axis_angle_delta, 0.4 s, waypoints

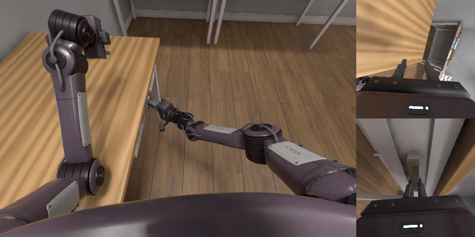R 638 82 720, 64 76 -10, 2 11 99, 10. L 679 196 1017, 75 -2 -66, 66 -1 75, 48. Base. Head -6 57. Camera 127 -6 1364, 53 -5 -84, -10 -100 0

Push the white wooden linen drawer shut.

right position: -0.1 0.4 0.0; rotation: 0.17 0.85 0.50 0.7; gripper: 0.0
left position: 0.0 -0.1 0.0; rotation: 0.98 -0.20 -0.09 0.1
base: 0.0 0.0 0.0
